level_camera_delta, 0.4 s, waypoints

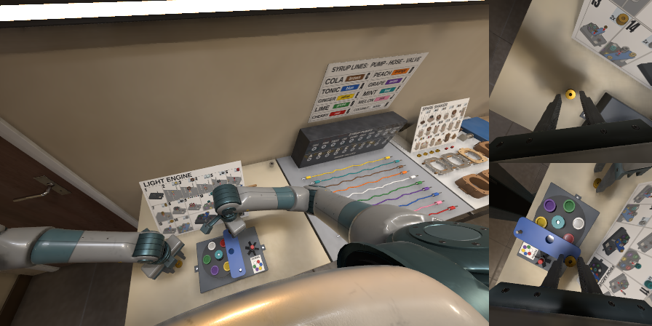R -52 676 218, 0 100 -1, -61 0 80, 35. L -274 773 118, 0 100 -1, 56 0 83, 46. Base. Camera 811, 0 76 65, 100 0 0

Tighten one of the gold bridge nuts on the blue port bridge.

R500501500500390500500 L500500500500500500500 B501500500
